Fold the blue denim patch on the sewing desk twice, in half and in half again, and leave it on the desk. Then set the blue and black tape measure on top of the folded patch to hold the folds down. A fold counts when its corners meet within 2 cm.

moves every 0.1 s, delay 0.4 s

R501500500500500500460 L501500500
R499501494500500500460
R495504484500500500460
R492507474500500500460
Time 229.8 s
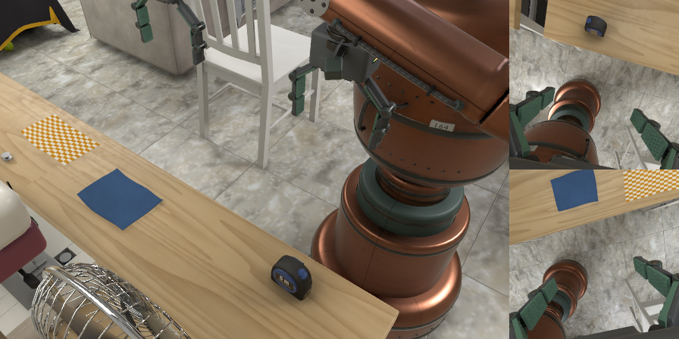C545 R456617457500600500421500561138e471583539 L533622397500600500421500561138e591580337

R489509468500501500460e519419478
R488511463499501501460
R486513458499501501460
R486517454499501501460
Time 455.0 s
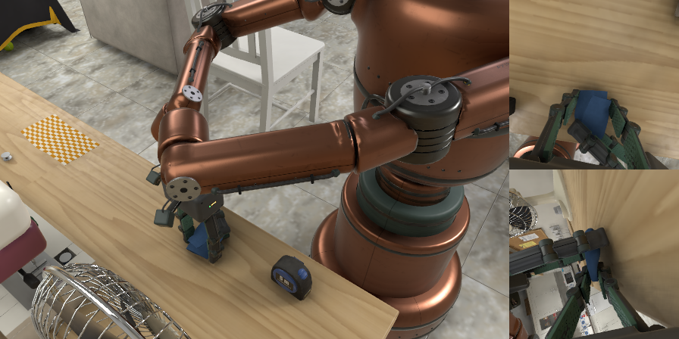C545 R481673383544529415487596525014e473639525 L472675375500600500425500566060e559601376

hold
hold
hold
hold
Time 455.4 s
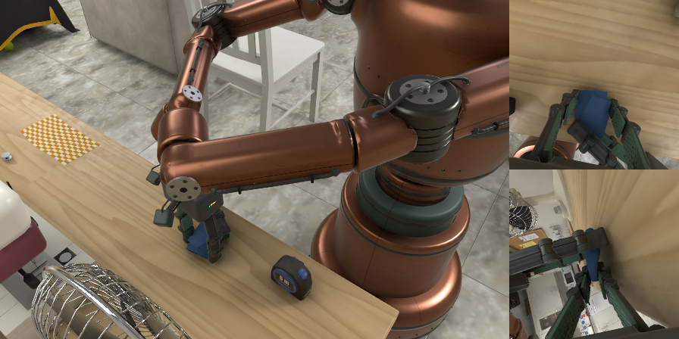C545 R481673383544529415487596525014e473639525 L472675375500600500425500566060e559601376

hold
hold
hold
hold
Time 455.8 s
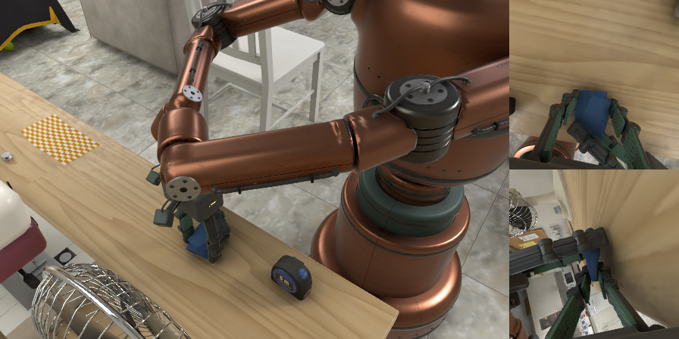C545 R481673383544529415487596525014e473639525 L472675375500600500425500566060e559601376

hold
hold
hold
hold
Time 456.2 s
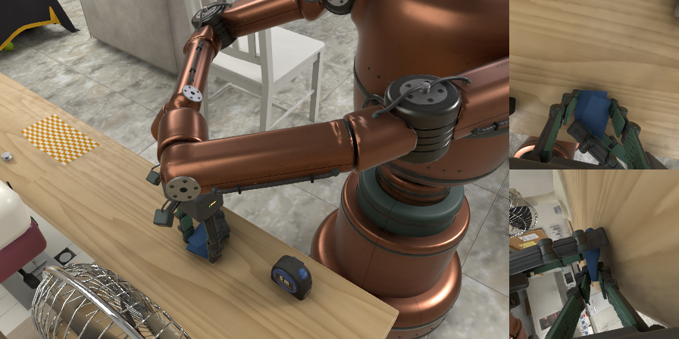C545 R481673383544529415487596525014e473639525 L472675375500600500425500566060e559601376

hold
hold
hold
hold
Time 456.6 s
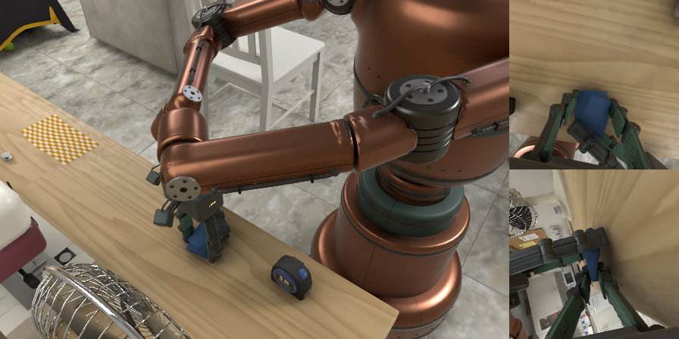C545 R481673383544529415487596525014e473639525 L472675375500600500425500566060e559601376

hold
hold
hold
hold
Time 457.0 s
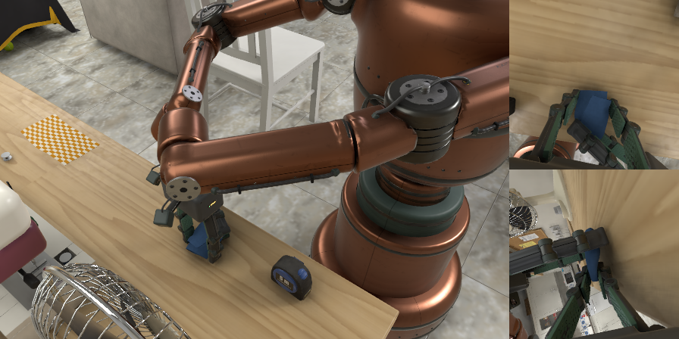C545 R481673383544529415487596525014e473639525 L472675375500600500425500566060e559601376

hold
hold
hold
hold
